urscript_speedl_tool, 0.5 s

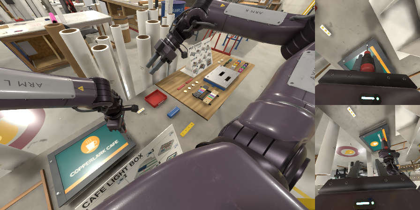R -33 268 439, -67 71 -23, 32 0 -95, 47. L -176 482 248, 0 100 0, 5 0 -100, 29. Base. Head -32 50. Camera 1578, 0 77 63, 100 0 0

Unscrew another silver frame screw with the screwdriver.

speedl(in_tool([0.000, 0.000, 0.000, 0.00, 0.00, 0.00]), a=5) # right
rq_move(147) # right
speedl(in_tool([0.000, 0.000, 0.013, 0.00, 0.00, 0.00]), a=5) # left
rq_move(254) # left
set_base([0.000, 0.000, 0.000])
set_head([0.00, 0.00])
